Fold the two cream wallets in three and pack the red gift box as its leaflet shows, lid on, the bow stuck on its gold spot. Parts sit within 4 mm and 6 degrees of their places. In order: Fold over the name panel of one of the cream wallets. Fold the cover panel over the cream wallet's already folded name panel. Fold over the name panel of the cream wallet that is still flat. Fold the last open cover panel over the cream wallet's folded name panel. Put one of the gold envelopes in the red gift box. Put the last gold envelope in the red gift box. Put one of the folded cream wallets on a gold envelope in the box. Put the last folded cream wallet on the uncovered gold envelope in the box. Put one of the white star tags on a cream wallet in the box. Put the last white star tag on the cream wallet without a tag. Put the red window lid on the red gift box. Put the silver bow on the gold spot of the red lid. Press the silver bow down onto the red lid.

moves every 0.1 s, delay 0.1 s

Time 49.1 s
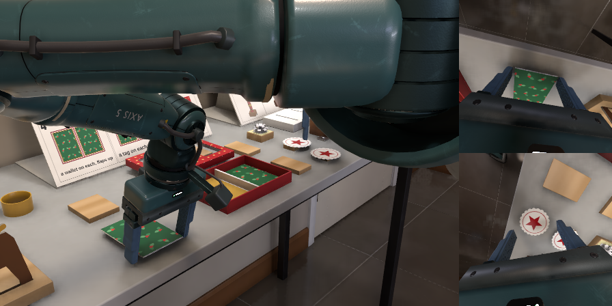C522 R555590491499600499401500513079e628514489 L474598402480596519432500427082e453514331

hold
L500500500500500500494
hold
L500499500
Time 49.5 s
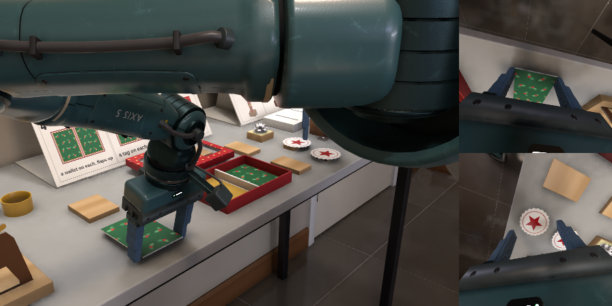C522 R555590491500600499401500513079e628514489 L474598401480596519432500427076e453514331

L500495501
L502489503500500499495
L508484510498500498500
L514482519497501497500
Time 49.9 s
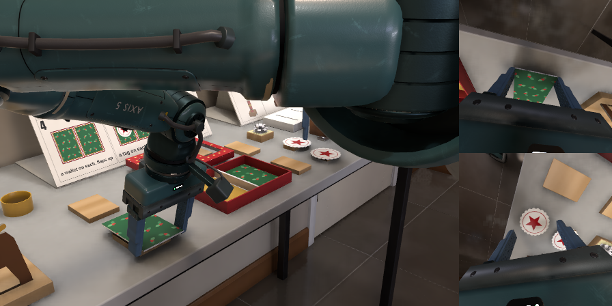C522 R555590491500600500401500513079e628514489 L474595402481596518432500427076e453513331

L521486529496501496500
L527490535495500495500
L530492538495500495500
L529493539495500494500e514498548
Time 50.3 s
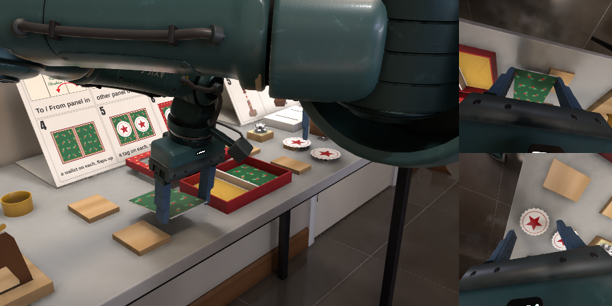C522 R555590491500600500401500513079e628514489 L485589416487598512431500427076e455511346

L529493538495501494500
L529493538495501494500
L527493535495500495500
L523494529496500496500
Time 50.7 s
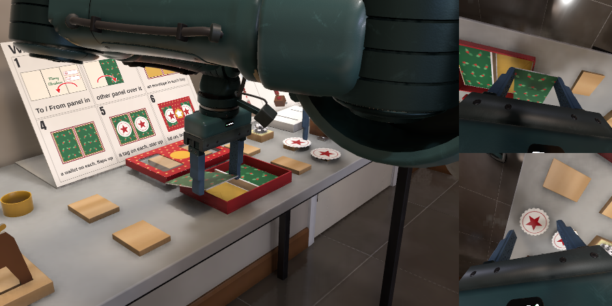C522 R555590491500600500401500513079e628514489 L497586432496600503431500428076e462511366

L516496520498500497500
L509498513499500498500
L504499506
hold
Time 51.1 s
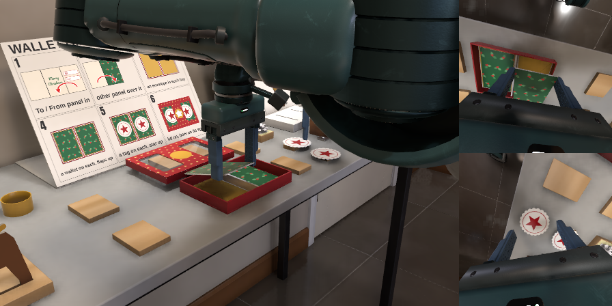C522 R555590491500600500401500513079e628514489 L504585440500600500431500428076e469512376

hold
hold
R500504500 L499504500
R500509500 L499509500
R501515500 L499514500
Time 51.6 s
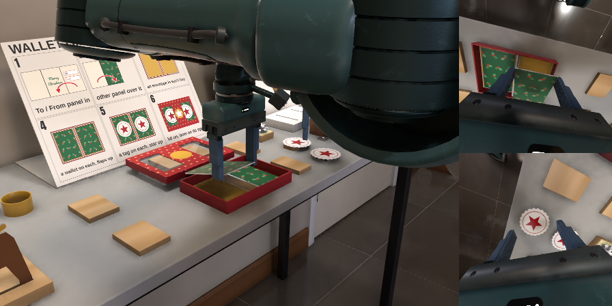C522 R555590491499600500401500513079e627514489 L504585440500600500431500428076e469513377

R501518500 L499516500
R501516500 L500514500
R500511500 L501511500
R500505500
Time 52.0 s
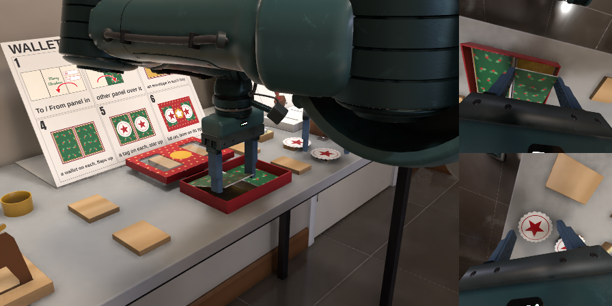C522 R555597491500600499401500514079e626516489 L503591440500600500431500428076e469516377

hold
R500500500 L500500500
R500500500501500500491
hold
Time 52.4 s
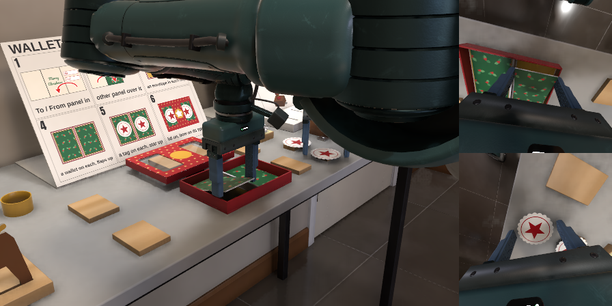C522 R555599491500600499401500513079e626517490 L503593440500600500431500428076e469517377

hold
hold
R500500500500500500494 L500500500500501500514
L500500500500501500508
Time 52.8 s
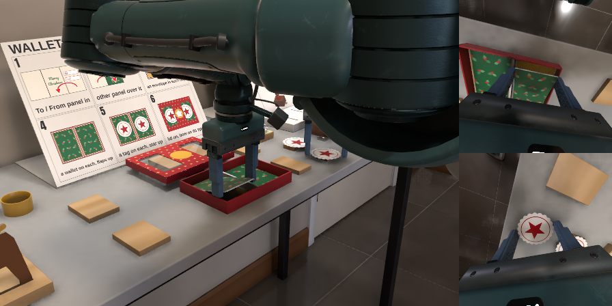C522 R555599491500600500401500514070e626517490 L503593440500600500431500428076e469517377

R500500500500500500497 L500500500500500500500
hold
hold
hold
R499495500 L499494500
